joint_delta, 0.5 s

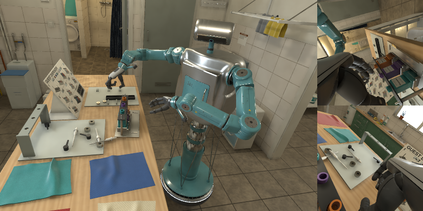R joints 63 70 -52 116 59 -68 55, 510 -320 193, 7 19 -98, 99 -14 5, 29, tips 15 16 107, 16 78 107, 6 43 74. L joints 62 41 -64 116 87 -36 -91, 465 -5 200, 70 -54 -47, 60 80 -2, 59, tips 15 -10 125, 24 -84 126, 7 -84 126. Torso joints 357. Base. Camera 1053 694 740, -58 -64 -49, -77 63 8

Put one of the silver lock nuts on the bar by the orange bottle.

R503562515379690554093501t500499500i500500500m500500500 L500500500500500500500501t500500500i500500500m500500500 B500500500
